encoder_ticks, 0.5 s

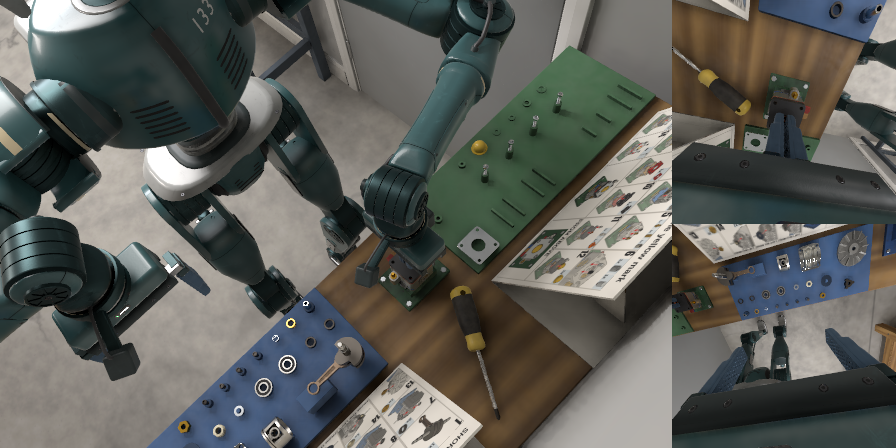R joints 95 57 -65 121 -71 113 -111, 348 -229 298, 0 0 -100, 0 -100 0, 110. L joints 71 25 -75 99 -106 99 -19, 443 68 101, 0 0 -100, -100 -1 0, 3. Torso joints 480. Base. Camera 692 -94 888, -42 14 -89, 66 72 -20
3132,2693,1312,3429,1242,3338,790,110,2856,2331,1199,3171,842,3176,1828,3,480,0,0,2048

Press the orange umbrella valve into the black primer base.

3132,2693,1312,3429,1242,3337,789,110,2852,2333,1197,3174,840,3173,1828,0,480,0,0,2048
